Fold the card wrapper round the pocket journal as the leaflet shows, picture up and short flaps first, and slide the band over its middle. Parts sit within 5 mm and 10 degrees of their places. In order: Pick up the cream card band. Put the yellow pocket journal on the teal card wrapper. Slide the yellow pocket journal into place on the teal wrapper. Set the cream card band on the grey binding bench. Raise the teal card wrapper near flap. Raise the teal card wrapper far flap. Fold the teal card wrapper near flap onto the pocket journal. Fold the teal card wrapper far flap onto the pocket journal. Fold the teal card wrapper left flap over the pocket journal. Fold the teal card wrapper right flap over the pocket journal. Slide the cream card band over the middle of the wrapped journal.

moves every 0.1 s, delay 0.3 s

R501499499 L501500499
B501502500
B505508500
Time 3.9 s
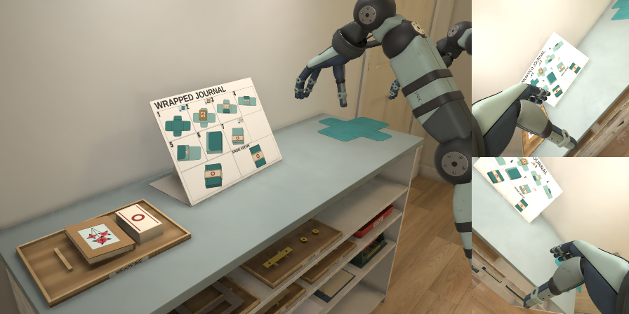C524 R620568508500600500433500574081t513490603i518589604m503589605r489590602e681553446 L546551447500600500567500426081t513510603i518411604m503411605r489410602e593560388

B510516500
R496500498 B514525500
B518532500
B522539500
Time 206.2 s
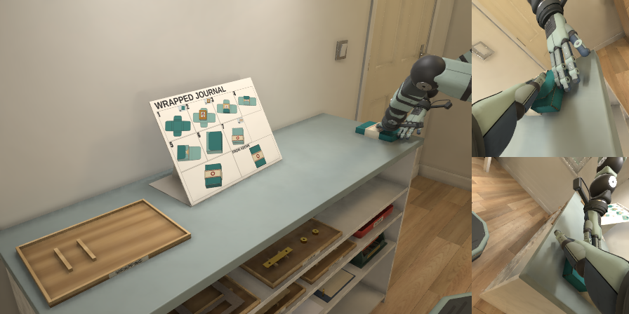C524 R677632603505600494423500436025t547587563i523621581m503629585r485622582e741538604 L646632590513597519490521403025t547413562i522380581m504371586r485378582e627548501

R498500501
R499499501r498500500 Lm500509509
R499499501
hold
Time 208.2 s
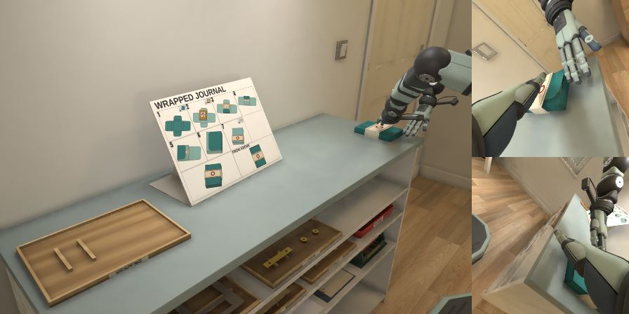C524 R682627600505600494423501436025t547587563i523621581m503629585r485622582e747531603 L643623586514598516490518402022t547413562i522380581m504377591r485379583e627541496

R509485497r500501499 L492486486m500498498
R508485497r500502497 L492486486m500498497
R508484497 L491487485
R508484498 L492488485
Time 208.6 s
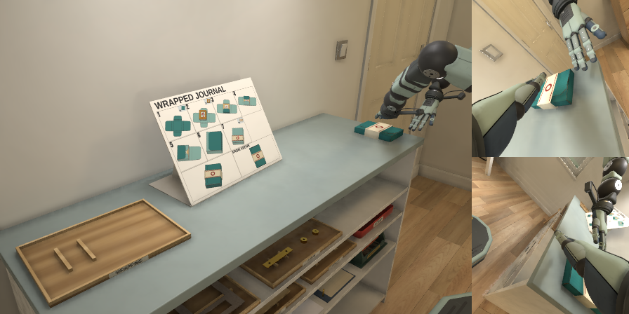C524 R685621599505600494423501436025t547587563i523621581m503629585r485621584e751527602 L640618581514598516490518402024t547413562i522380581m504373588r485378582e626537490

R507485497 L493487486e498497484
R507485498 L492487486
R508484498 L492488486
R508484498 L492487486
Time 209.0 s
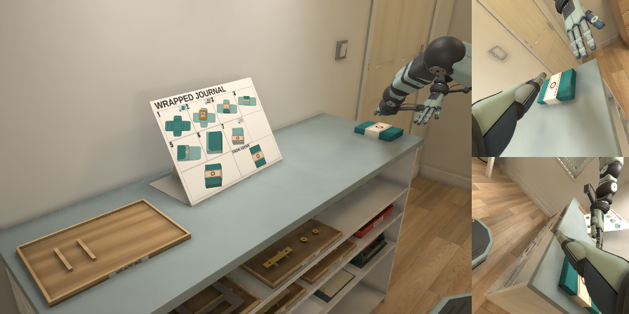C524 R688615598505600494423500436025t547587563i523621581m503629585r486620584e755522601 L636612575514598516490518402024t547413562i522380581m504373588r485378582e626534483

R507485498 L492488486
R507487499 L492489487
R506489499 L493490489
R504492499 L496492492
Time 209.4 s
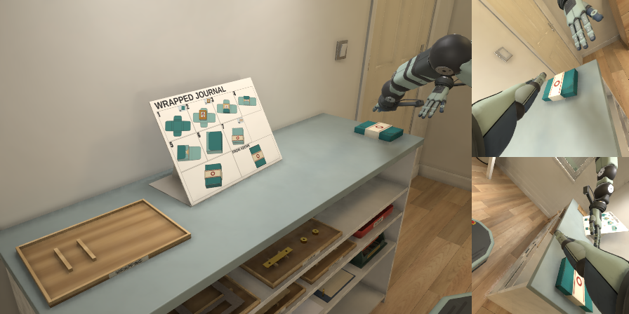C524 R692607597505600494423501436025t547587563i523621581m503629585r486620584e760517598 L632607569514598516490518402024t547413562i522380581m504373588r485378582e625532474

R503494499 L498495495
hold
hold
R501499499
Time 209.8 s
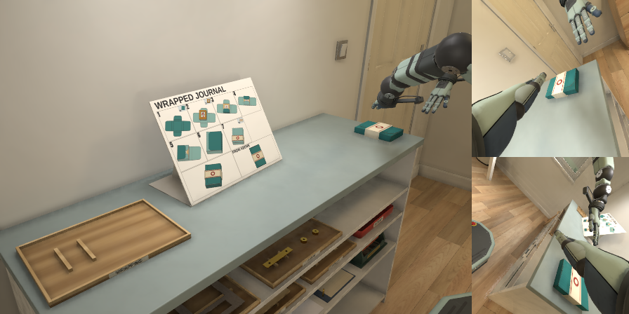C524 R693604597505600494423501436025t547587563i523621581m503629585r486620584e763515597 L630603565514598516490518402024t547413562i522380581m504373588r485378582e626531469

hold
hold
hold
hold
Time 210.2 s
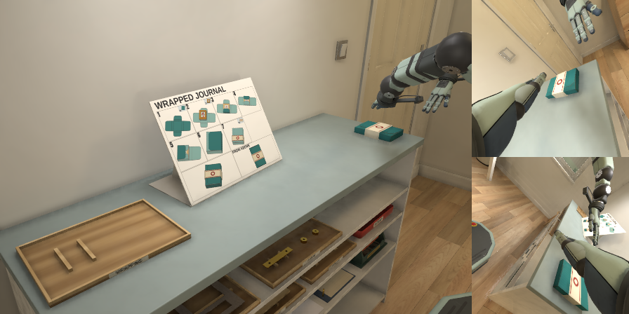C524 R693604597506600494423501436025t547587563i523621581m503629585r486620584e763514597 L629603565514598516490518402024t547413562i522380581m504373588r485378582e626531469

hold
hold
R501499499
hold
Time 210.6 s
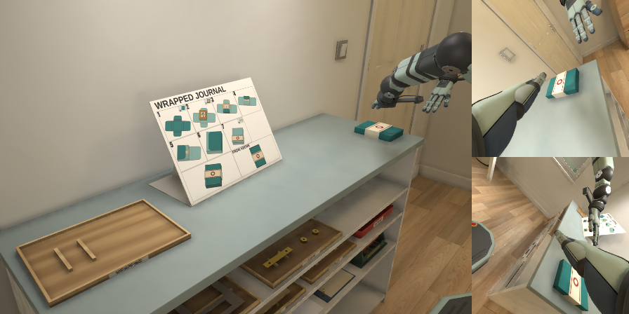C524 R693604597506600494423501436025t547587563i523621581m503629585r486620584e763514597 L629603565514598516490518402024t547413562i522380581m504373588r485378582e626531469

hold
hold
hold
hold
hold
hold
hold
hold
hold
hold
hold
hold
hold
hold
hold
hold
hold
hold
hold
hold
hold
hold
hold
hold
hold
Lm500498497
Lm500499498
Lm500498497
Lm500498497
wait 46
Lm500498497
hold
hold
Lm500498497
hold
Lm500498497
hold
hold
hold
hold
hold
hold
hold
hold
hold
hold
hold
hold
hold
hold
hold
hold
hold
hold
hold
hold
hold
hold
hold
hold
hold
hold
hold
hold
hold
hold
hold
hold
hold
hold
hold
hold
hold
hold
hold
hold
hold
hold
hold
hold
Lm500498497
hold
hold
Lm500498497
done
